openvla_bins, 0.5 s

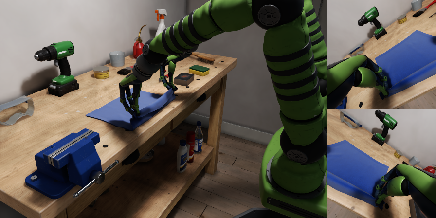R 30 -96 1236, 3 90 43, -86 -19 47, 0, tips 13 28 146, 24 42 143, 5 44 144. L -103 6 1027, 2 91 42, 86 20 -47, 0, tips 16 -26 147, 25 -41 143, 7 -42 144. Camera 1414, 1 -90 -45

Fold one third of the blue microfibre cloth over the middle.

104 146 152 128 128 128 0 128 128 128 128 128 128 128 128 128 104 146 153 128 128 128 0 128 128 128 128 128 128 128 128 128
